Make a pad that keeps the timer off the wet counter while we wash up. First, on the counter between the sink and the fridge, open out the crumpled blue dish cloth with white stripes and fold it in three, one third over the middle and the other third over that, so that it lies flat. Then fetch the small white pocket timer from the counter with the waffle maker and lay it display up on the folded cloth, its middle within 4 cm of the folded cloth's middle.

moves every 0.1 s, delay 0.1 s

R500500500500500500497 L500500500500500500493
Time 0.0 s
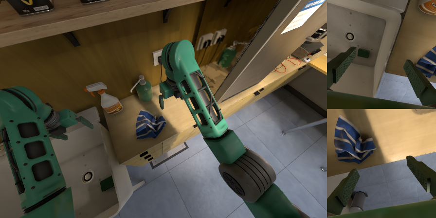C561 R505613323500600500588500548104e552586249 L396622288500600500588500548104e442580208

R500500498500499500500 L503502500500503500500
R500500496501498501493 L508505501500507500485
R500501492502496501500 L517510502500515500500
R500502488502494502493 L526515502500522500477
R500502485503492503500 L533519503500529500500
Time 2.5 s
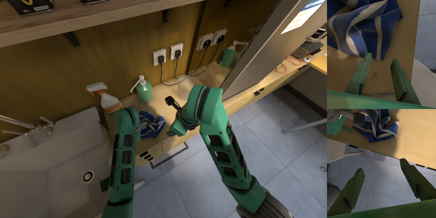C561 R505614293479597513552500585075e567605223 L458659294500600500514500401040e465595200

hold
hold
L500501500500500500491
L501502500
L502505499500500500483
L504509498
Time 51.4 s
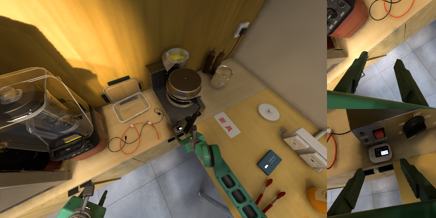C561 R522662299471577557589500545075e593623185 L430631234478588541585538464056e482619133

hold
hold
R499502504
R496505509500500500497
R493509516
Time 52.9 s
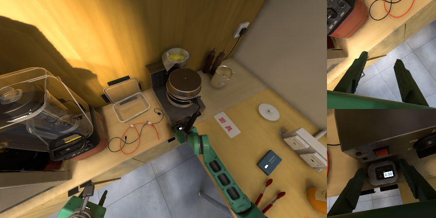C561 R516668311471577557589500546072e586629195 L430631234478588541585538464056e482619133

hold
hold
hold
hold
hold
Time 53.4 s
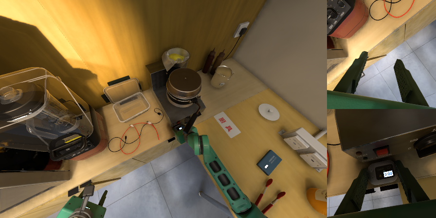C561 R516668311471577557589500546055e586629195 L430631234478588541585538464056e482619133

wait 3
R501497499
R502494497
R504488493
R506485488
R508482480499499500500
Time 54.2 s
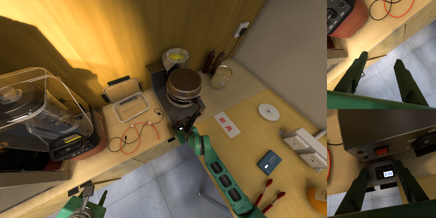C561 R518665309471577557589500545055e587627193 L430631234478588541585538464056e482619133

R510481473498498499500
R512480467497497499500
R513482466497497498500
R510486473497497499500
R507491482
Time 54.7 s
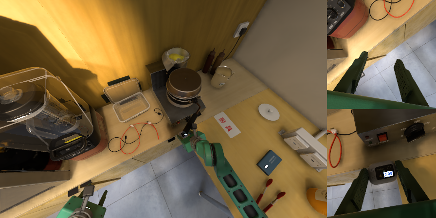C561 R523656295470579553587500549055e595621183 L430631234478588541585538464056e482619133

R503495492
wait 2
R500500500
hold
B500501500
B500503500
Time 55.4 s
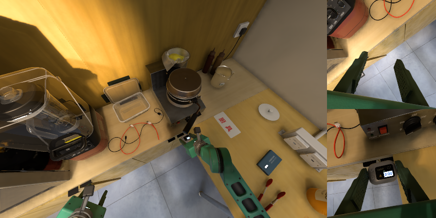C561 R524654292470580552587500550055e596619182 L430631234478588541585538464056e482619133

B500507500
B500511500
B500515500
B500518500
B501522500
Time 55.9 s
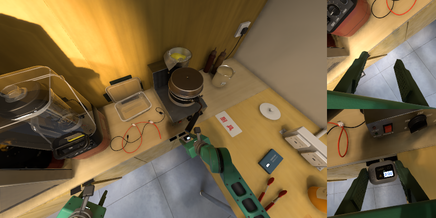C561 R524654292470580552587500550055e595619181 L430631234478588541585538464056e481619133

B501525500
B500529500
B500532500
B501535500
B501539500
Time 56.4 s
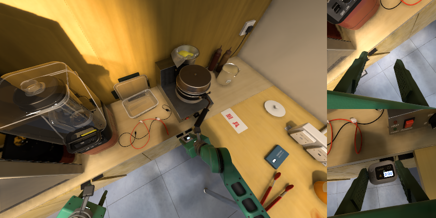C561 R524654292470580552587500550055e594619181 L430631234478588541585538464056e480619133

B501543499
B500546499
B500548500
R500500500500500499500 B501551500
B501554500
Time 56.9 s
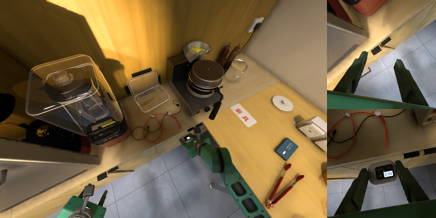C561 R524654292470580552587500550055e596619182 L430631234478588541585538464056e482619133

B501556500
B501559500
B501562500
B501564500
B501566499
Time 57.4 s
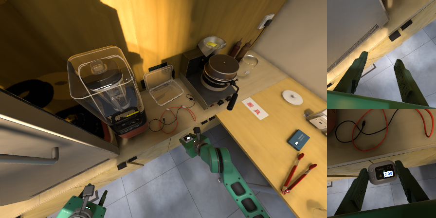C561 R524654292470580552587500550055e596619182 L430631234478588541585538464056e482619133

B501568499
B501569500
B501571500
B501574500
B501575500
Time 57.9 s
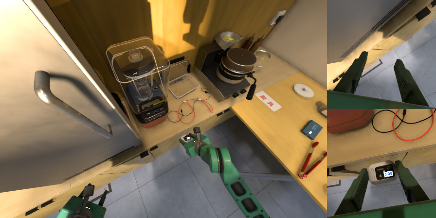C561 R524654292470580552587500550055e596619182 L430631234478588541585538464056e482619133

B501576500
B501576499
B501577499
B501578500
B501578500
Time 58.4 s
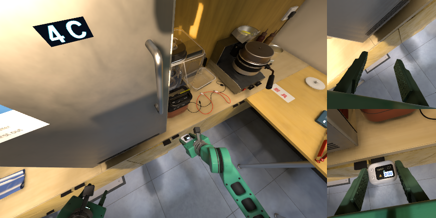C561 R524654292470580552587500550055e593619180 L430631234478588541585538464056e479619131

B501579500
B501579499
B502579500
B502579500
B501579500
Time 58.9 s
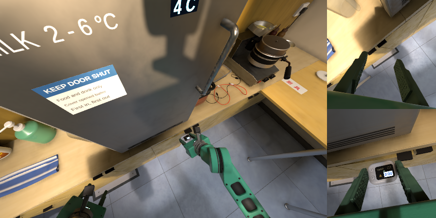C561 R524654292470580552587500550055e592619180 L430631234478588541585538464056e478619131

B501578499
B501576499
B501575500
B501576500
B501574500
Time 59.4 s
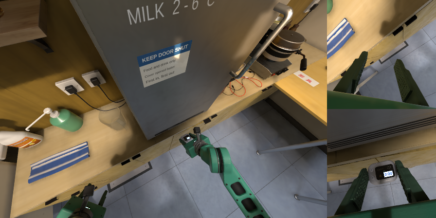C561 R524654292470580552587500550055e596619182 L430631234478588541585538464056e482619133

B501572500
B501571500
B501570499
B501567499
B501566500
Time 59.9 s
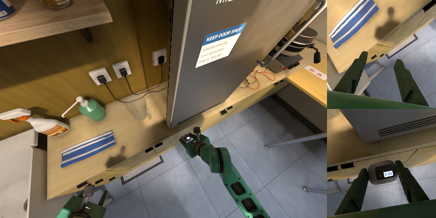C561 R524654292470580552587500550055e596619182 L430631234478588541585538464056e482619133

B501563500
B501560500
B501557500
B501555500
B501553500
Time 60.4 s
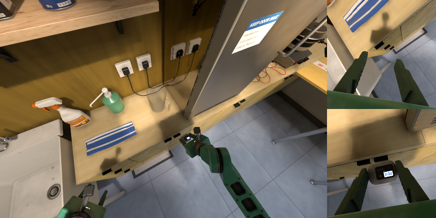C561 R524654292470580552587500550055e596619182 L430631234478588541585538464056e482619133

B501550499
B500547499
B500543500
B501541500
B501538500
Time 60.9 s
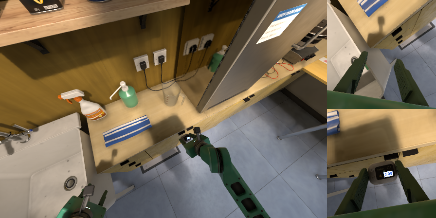C561 R524654292470580552587500550055e596619182 L430631234478588541585538464056e482619133

B501534500
B500531500
B500527500
B500524500
B500520500
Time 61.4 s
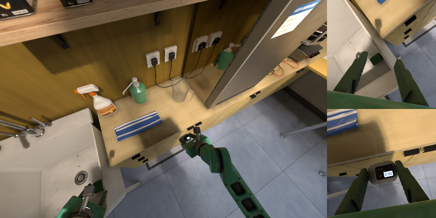C561 R524654292470580552587500550055e596619182 L430631234478588541585538464056e482619133

B500517500
B500513500
B501509500
B501505500
hold
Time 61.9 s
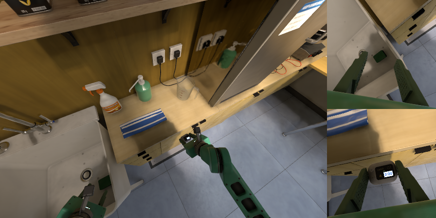C561 R524654292470580552587500550055e596619182 L430631234478588541585538464056e482619133

hold
hold
hold
hold
R491500503500499500500
